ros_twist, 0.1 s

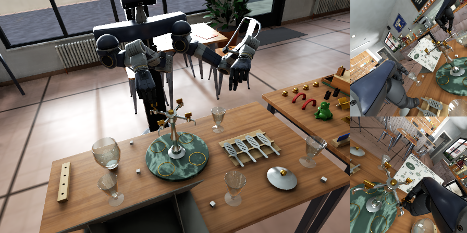R 552 -80 286, 16 0 -99, 99 -3 16, 0, tips 16 37 124, 17 52 126, 6 45 63, -11 43 56, -22 42 51. L 578 271 281, 36 -36 -86, -61 61 -50, 48, tips 15 -4 124, 15 -89 125, 6 -43 74, -10 -40 66, -21 -39 59. Base. Camera 1288 -164 765, -78 18 -61, 30 95 -10

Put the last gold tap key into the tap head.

right_twist: {linear: {x: 0.000, y: 0.003, z: 0.001}, angular: {x: 0.00, y: 0.00, z: 0.00}}
right_gripper: {position: 0.000}
right_thumb: {thumb_x: 0.000, thumb_y: 0.000, thumb_z: 0.000}
right_index: {index_x: 0.000, index_y: 0.000, index_z: 0.000}
right_middle: {middle_x: 0.000, middle_y: 0.000, middle_z: 0.000}
right_ring: {ring_x: 0.000, ring_y: 0.000, ring_z: 0.000}
right_little: {little_x: 0.000, little_y: 0.000, little_z: 0.000}
left_twist: {linear: {x: 0.000, y: 0.000, z: 0.000}, angular: {x: 0.00, y: 0.00, z: 0.00}}
left_gripper: {position: 0.047}
left_thumb: {thumb_x: 0.000, thumb_y: 0.000, thumb_z: 0.000}
left_index: {index_x: 0.000, index_y: 0.000, index_z: 0.000}
left_middle: {middle_x: 0.000, middle_y: 0.000, middle_z: 0.000}
left_ring: {ring_x: 0.000, ring_y: 0.000, ring_z: 0.000}
left_little: {little_x: 0.000, little_y: 0.000, little_z: 0.000}
cmd_vel: {linear: {x: 0.000, y: 0.000}, angular: {z: 0.00}}
